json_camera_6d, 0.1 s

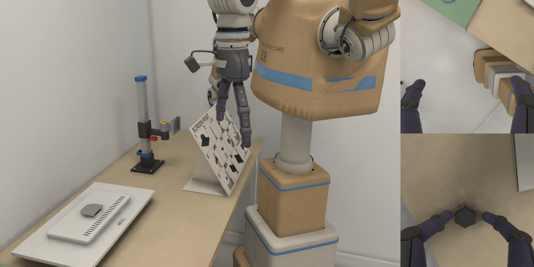R 84 20 1776, 3 94 35, -60 30 -75, 45, tips 0 -31 146, 0 30 146. L 61 -15 651, 3 93 36, -25 -34 91, 126, tips 0 75 146, 0 -74 147. Base. Camera 1447, -3 -93 -36
{"right": {"position": [0.084, 0.020, 1.776], "rotation": [0.802, 0.191, -0.565, -0.596, 0.297, -0.746], "gripper": 0.045, "thumb": [0.000, -0.031, 0.146], "index": [0.000, 0.030, 0.146]}, "left": {"position": [0.061, -0.015, 0.651], "rotation": [-0.967, 0.116, -0.225, -0.252, -0.342, 0.905], "gripper": 0.126, "thumb": [0.000, 0.075, 0.146], "index": [0.000, -0.074, 0.147]}, "base": [0.000, 0.000, 0.000]}

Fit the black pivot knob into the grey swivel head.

{"right": {"position": [0.085, 0.021, 1.777], "rotation": [0.797, 0.200, -0.570, -0.604, 0.294, -0.741], "gripper": 0.045, "thumb": [0.000, -0.031, 0.146], "index": [0.000, 0.031, 0.146]}, "left": {"position": [0.061, -0.014, 0.651], "rotation": [-0.967, 0.116, -0.225, -0.252, -0.343, 0.905], "gripper": 0.126, "thumb": [0.000, 0.075, 0.146], "index": [0.000, -0.074, 0.147]}, "base": [0.000, 0.000, 0.000]}
